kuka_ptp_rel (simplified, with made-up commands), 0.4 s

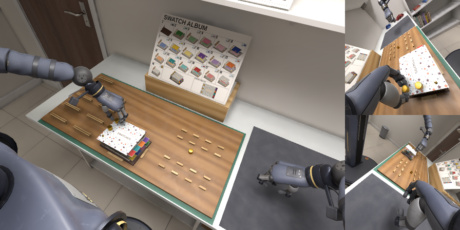R joints 70 74 -82 77 125 -79 -94, 465 -433 114, 0 0 -100, 0 100 0, 17, tips 17 24 107, 17 69 107, 6 43 74, -10 40 66, -21 39 60. L joints 98 63 -122 111 112 -35 -45, 452 211 93, 0 1 -100, -26 96 1, 23, tips 15 -28 124, 24 -66 125, 6 -66 125, -10 -40 66, -22 -39 60. Torso joints 706. Base. Camera 92 -241 748, 58 29 -76, 48 -87 3

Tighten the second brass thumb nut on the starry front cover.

R: PTP_REL {A1 -0.35, A2 -0.09, A3 -0.07, A4 0.00, A5 -0.02, A6 0.40, A7 -0.19}
R: GRIP(17.4)
L: PTP_REL {A1 -1.62, A2 3.21, A3 0.31, A4 8.70, A5 -39.63, A6 3.49, A7 54.60}
L: GRIP(23.0)
SET_torso({t1 3.5})
